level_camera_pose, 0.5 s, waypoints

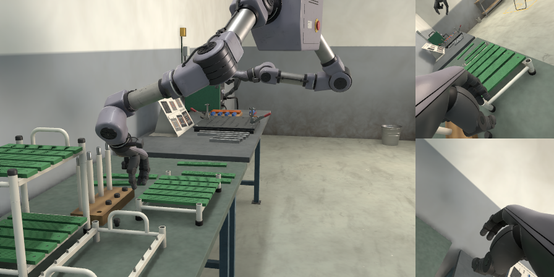R 68 206 2004, -60 78 20, -77 -63 14, 43, tips 15 18 124, 23 76 125, 5 76 125, -11 40 66, -27 38 59. L -209 403 1231, 0 100 1, -36 1 -93, 28, tips 15 -25 124, 22 -68 125, 5 -68 126, -11 -40 66, -27 -37 60. Base. Camera 556, 0 21 98, 100 0 0
R517552751440578520423437514043t500500500i500500500m500500500r500500500l500500500 L448601558500600501464501407028t500500500i500500500m500500500r500500500l500500500 B500500500

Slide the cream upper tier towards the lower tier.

R517551751440578519423437514043i500501500l500500501 Lm500499500 B564545603
